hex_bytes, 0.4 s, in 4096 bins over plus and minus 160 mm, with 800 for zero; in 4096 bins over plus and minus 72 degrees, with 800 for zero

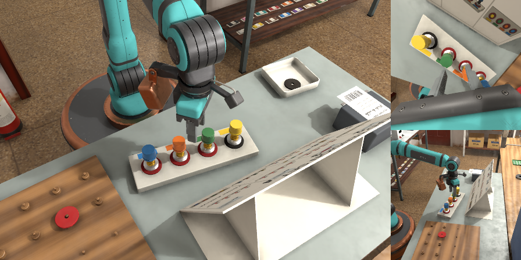R -2 550 471, 0 100 0, -33 0 -95, 44. Camera 664, -1 76 65, 100 1 0

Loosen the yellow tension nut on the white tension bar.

A5E5B37F280680497499B
